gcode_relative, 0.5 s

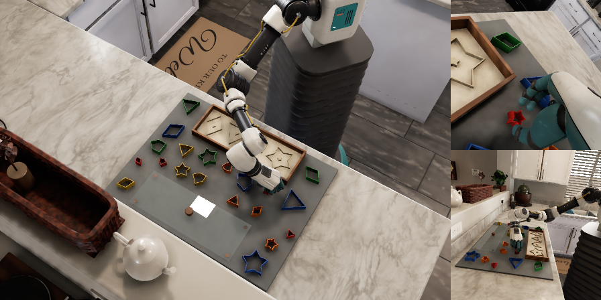R 448 -419 55, 0 0 -100, 51 86 0, 30, tips 15 24 124, 24 69 125, 6 69 125, -10 40 66, -21 39 60. Base. Camera 1186 -851 1642, -50 18 -85, 34 94 1

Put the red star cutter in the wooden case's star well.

G91 G1 X1.3 Y-0.5 Z-15.7 A0.0 B0.0 C0.0 S25.6
M100 (thumb) 0.3 3.3 -0.7
M100 (index) 0.0 -1.9 0.0
M100 (middle) 0.0 -2.2 -0.6
M100 (ring) 0.0 0.5 -1.1
M100 (little) 0.6 -0.2 -0.9
